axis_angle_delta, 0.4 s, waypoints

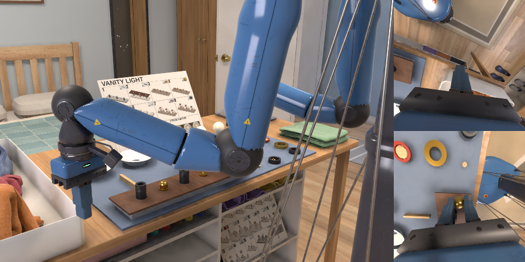R 359 -180 894, 0 -1 -100, -100 -2 0, 24. L 370 420 930, 0 0 -100, 0 100 0, 0. Base. Camera -226 811 1319, 58 -75 -31, -79 -61 0

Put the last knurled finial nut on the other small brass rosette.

right position: 2.2 7.8 1.4; rotation: 0.00 0.00 1.00 51.6; gripper: 0.0
left position: 0.0 0.0 0.0
base: 0.0 0.0 0.0
